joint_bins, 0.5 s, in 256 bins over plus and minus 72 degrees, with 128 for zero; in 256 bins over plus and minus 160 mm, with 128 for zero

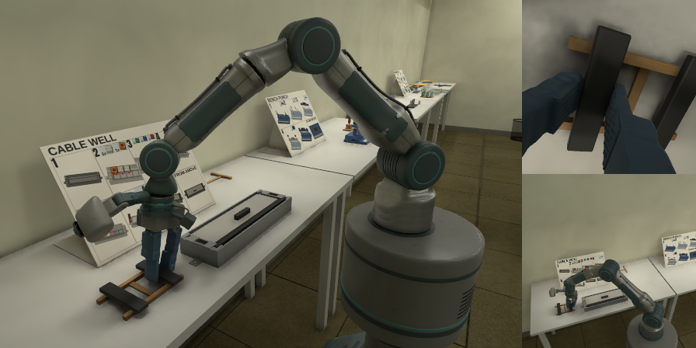R joints -63 42 88 12 41 41, 301 597 23, -5 21 -98, -22 95 21, 25. Torso joints 26. Base. Camera -299 871 469, 67 -66 -34, -70 -71 0

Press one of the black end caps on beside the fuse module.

128 122 127 127 135 130 28 128 128 128 128
